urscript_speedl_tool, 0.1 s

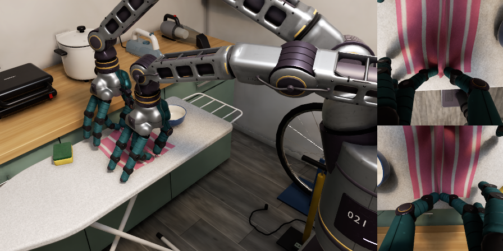R -295 778 1172, 4 100 -4, -72 0 -69, 0, tips 0 -17 230, 37 124 232, 0 9 232, -37 125 232. L -153 804 1019, -4 99 10, 72 -4 69, 14, tips 0 26 229, 37 -148 220, 0 -17 231, -37 -148 220. Camera 1709, -1 56 83, 100 2 0

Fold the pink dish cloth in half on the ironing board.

speedl(in_tool([0.000, 0.000, 0.000, 0.00, 0.00, 0.00]), a=5) # right
rq_move(255) # right
set_thumb([0.000, 0.000, 0.000]) # right
set_index([0.000, 0.000, 0.000]) # right
set_middle([0.000, 0.000, 0.000]) # right
set_ring([0.000, 0.000, 0.000]) # right
speedl(in_tool([0.000, 0.000, 0.000, 0.00, 0.00, 0.00]), a=5) # left
rq_move(222) # left
set_thumb([0.000, 0.000, 0.000]) # left
set_index([0.000, -0.046, -0.035]) # left
set_middle([0.000, 0.000, 0.000]) # left
set_ring([0.000, -0.062, -0.050]) # left
